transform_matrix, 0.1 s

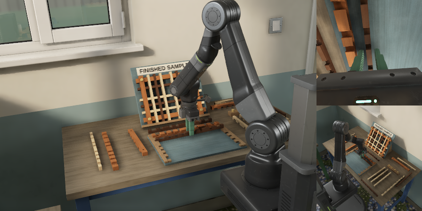R 441 136 831, 0 -1 -100, -100 0 0, 25. Base. Camera -788 621 1481, 90 -25 -36, -29 -95 -6
matrix: 0.003 -1.000 0.002 0.441 -1.000 -0.003 -0.005 0.136 0.005 -0.002 -1.000 0.831; gripper: 0.025
base: 0.000 0.000 0.000

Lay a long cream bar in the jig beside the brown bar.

matrix: 0.006 -1.000 0.002 0.441 -1.000 -0.006 -0.005 0.136 0.005 -0.002 -1.000 0.831; gripper: 0.026
